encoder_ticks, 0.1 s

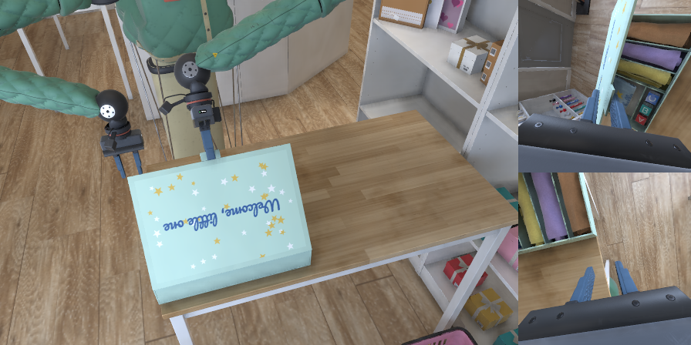R joints 85 74 -114 137 -127 69 81, 520 -345 156, 22 -3 -97, -15 -99 0, 38. L joints 101 14 -111 112 54 -71 10, 726 -151 303, 58 -9 -81, -80 12 -59, 20. Torso joints 836. Base. Camera 1492 -335 962, -67 28 -68, 42 91 -4
3011,2891,753,3606,603,2834,2964,38,3192,2210,786,3317,2663,1241,2158,20,836,0,0,2048

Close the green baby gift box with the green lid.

3011,2891,753,3606,603,2834,2964,38,3173,2205,760,3360,2573,1212,2232,20,836,0,0,2048
